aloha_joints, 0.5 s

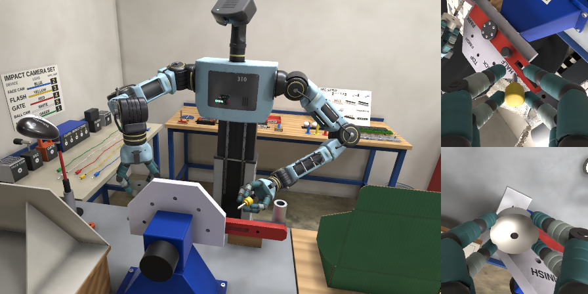R joints 73 30 -64 75 71 -102 -80, 562 -177 1082, 0 0 -100, -50 86 0, 35, tips 19 -26 130, 19 26 130, -19 27 131, -19 -27 131. L joints -6 55 -54 115 79 36 -95, 419 121 987, 88 -48 0, 36 65 -67, 19, tips 18 18 131, 19 -17 131, -19 -18 132, -19 19 131. Torso joints 823. Base. Camera 1203 191 1513, -90 -19 -39, -22 97 4
[-0.102, 0.957, -0.940, 2.016, 1.385, 0.633, -1.666, 0.17, 0.018, 0.018, 0.131, 0.019, -0.017, 0.131, -0.019, -0.018, 0.132, -0.019, 0.019, 0.131, 1.266, 0.520, -1.111, 1.316, 1.233, -1.784, -1.400, 0.32, 0.019, -0.026, 0.130, 0.019, 0.026, 0.130, -0.019, 0.027, 0.131, -0.019, -0.027, 0.131, 0.823, 0.000, 0.000, 0.000]

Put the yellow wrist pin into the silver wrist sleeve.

[-0.196, 0.603, -0.843, 1.989, 1.653, 0.962, -1.467, 0.17, 0.019, 0.018, 0.132, 0.019, -0.017, 0.132, -0.019, -0.009, 0.128, -0.019, 0.009, 0.128, 1.267, 0.521, -1.109, 1.319, 1.233, -1.786, -1.399, 0.18, 0.018, -0.015, 0.127, 0.020, 0.008, 0.125, -0.018, 0.006, 0.124, -0.018, -0.006, 0.124, 0.823, 0.000, 0.000, 0.000]
